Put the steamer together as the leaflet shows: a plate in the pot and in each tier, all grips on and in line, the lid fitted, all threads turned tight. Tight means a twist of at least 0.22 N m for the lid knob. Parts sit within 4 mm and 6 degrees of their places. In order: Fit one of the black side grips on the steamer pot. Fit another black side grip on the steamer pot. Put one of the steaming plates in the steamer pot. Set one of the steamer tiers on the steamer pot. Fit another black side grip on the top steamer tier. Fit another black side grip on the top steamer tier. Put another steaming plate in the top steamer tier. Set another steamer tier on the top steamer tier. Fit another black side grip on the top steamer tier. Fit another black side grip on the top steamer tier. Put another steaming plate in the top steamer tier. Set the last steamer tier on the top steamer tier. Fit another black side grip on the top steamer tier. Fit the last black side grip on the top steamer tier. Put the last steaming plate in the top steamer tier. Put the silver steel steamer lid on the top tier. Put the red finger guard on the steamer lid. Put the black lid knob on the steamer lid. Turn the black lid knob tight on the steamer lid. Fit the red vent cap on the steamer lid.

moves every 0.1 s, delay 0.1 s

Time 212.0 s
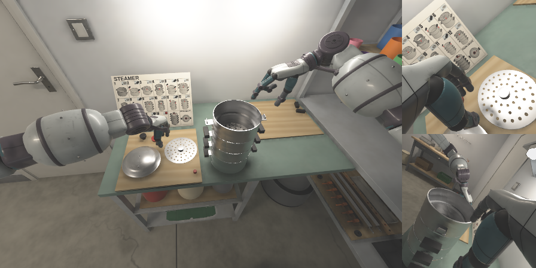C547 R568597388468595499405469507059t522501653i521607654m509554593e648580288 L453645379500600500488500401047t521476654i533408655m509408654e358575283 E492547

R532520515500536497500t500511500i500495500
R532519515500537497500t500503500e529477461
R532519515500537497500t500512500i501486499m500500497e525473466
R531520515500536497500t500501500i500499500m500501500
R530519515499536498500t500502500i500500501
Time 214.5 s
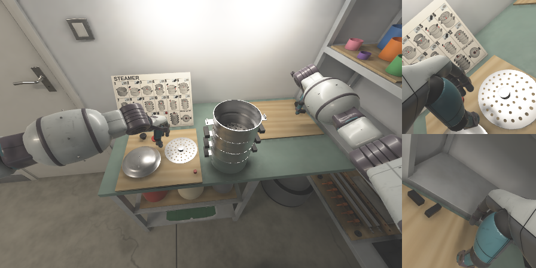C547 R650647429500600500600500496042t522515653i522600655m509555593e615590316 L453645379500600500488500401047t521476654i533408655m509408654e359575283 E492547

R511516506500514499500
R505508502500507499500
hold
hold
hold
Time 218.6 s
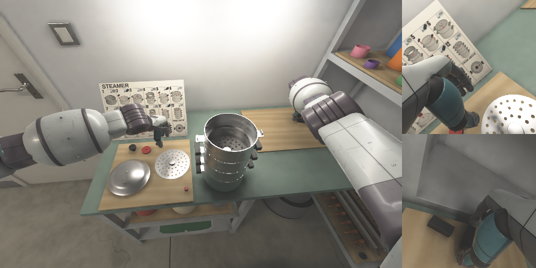C547 R654664433500600500598500479041t522516653i522599655m509555593e590576335 L453645379500600500488500401047t521476654i533408655m509408654e358575283 E492547

Rt500505500i500495500
Rt499504500i500495500
Rt499504500i500495500
Rt500504500i501495500
R500501500t500499500i500499500
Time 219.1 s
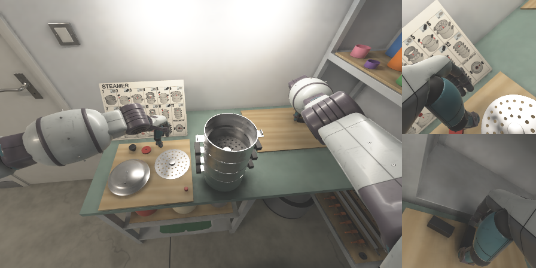C547 R654664433500600500598500479031t521522653i522593655m509555593e590576335 L453645379500600500488500401047t521476654i533408655m509408654e359575283 E492547

Rt501508499i501491499m500499498
Rt501517497i502483497m500499496
Rt502524495i503477494
Rm500500496
Rt502524495i504476494m500500496
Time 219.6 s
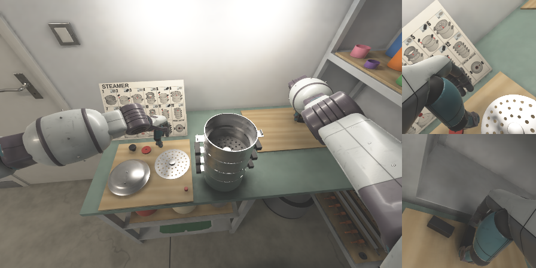C547 R654664433500600500598499479028t521524653i522590654m509554588e590576334 L453645379500600500488500401047t521476654i533408655m509408654e359575283 E492547

Rm500500496
Rm500500496
R500499500e503502498
R500493501m500500496e519515488
R500486500e530521481
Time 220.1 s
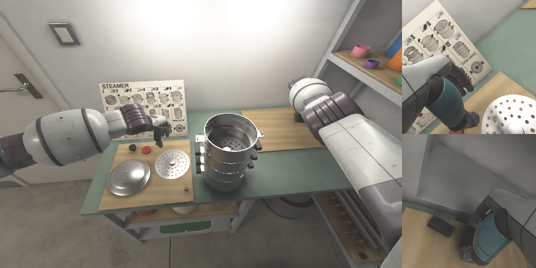C547 R654663433501600500598499479028t521524653i523590654m509554582e593578333 L453645379500600500488500401047t521476654i533408655m509408654e359575283 E492547

R500482499m500501497e529517482
R496478498500498501500e528514481
R490476494500495501500e532519475
R486475491500493501500
R483474489500492501500
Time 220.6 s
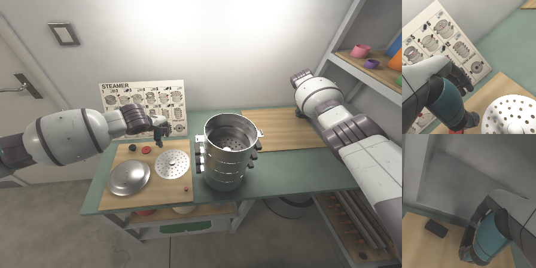C547 R651652431501600500599499484028t521524653i523590654m509555580e609589321 L453645379500600500488500401047t521476654i533408655m509408654e359575283 E492547

R474473485500489501500
R464473480499486501500 L500500500
R458473475499485501500
R456473474499485501500
R456474474499485501500e523504477
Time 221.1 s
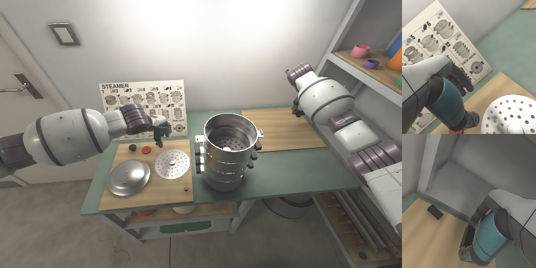C547 R633639421501600501600499507028t521524653i523590654m509555580e624597305 L453645379500600500488500401047t521476654i533408655m509408654e359575283 E492547

R456475475499485501500e520500482
R456475475499485501500e517499485
R455475475498484502500
R455474475498484501500
R455474475499484501500
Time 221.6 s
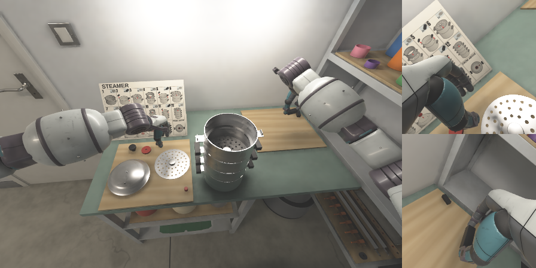C547 R610625408501600501594499534028t521524653i523590654m509555579e632597297 L453645379500600500488500401047t521476654i533408655m509408654e358575283 E492547

R455475475499485501500
R455474475499485501500e505496497
R455475475499485501500e503495500
R455474475499485501500e501495502
R455475475499484501500
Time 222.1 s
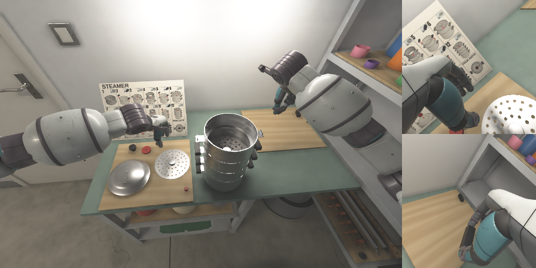C547 R587613395501600501582499558028t521524653i523590654m509555580e635596295 L453645379500600500488500401047t521476654i533408655m509408654e359575283 E492547

R455474475499484501500e498494507
R455474475499484501500e501486510
R455473475499485501500t503524495i502477495m500501499e503477513
R456473475499485501500e502474514
R455474475499485501500e499474516
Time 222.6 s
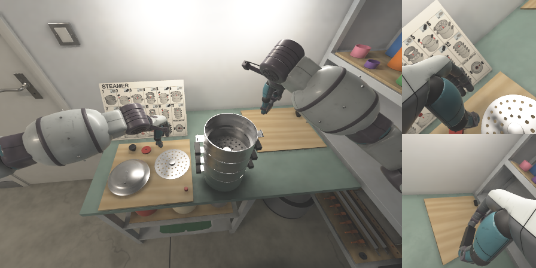C547 R565600382501600501563499577028t522524653i522590654m509556579e635588300 L453645379500600500488500401047t521476654i533408655m509408654e359575283 E492547

R455474475499484501500e497475518
R455474475499484501500e494475519
R455474475499484501500e491476520
R454473475499484501500e487476522
R454474475499484501500e484478523
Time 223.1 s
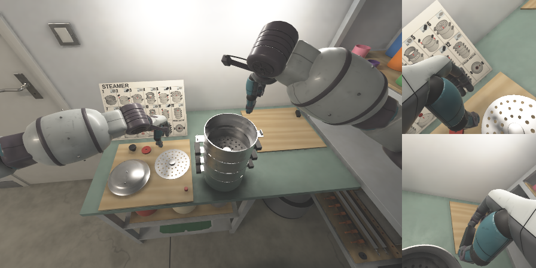C547 R539586368501600501537499593029t522524653i522590654m509556579e632575310 L453645379500600500488500401047t521476654i533408655m509408654e359575283 E492547

R455473475500484501500e484472523
R455473475500484501500e486461523
R455473475499485501500e486452523
R454474474499485501500e484447522
R454478474499484501500e483446519
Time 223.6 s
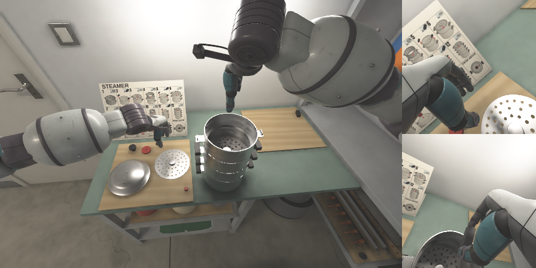C547 R519574356501600501514499599029t522524653i522590655m509556579e624556322 L453645379500600500488500401047t521476654i533408655m509408654e358575283 E492547

R455494475499484501500e486452514
R460511478499485501500e486470511
R472531485499488501500e493498505
R485545492499491501500e499520500
R495543498e504524496
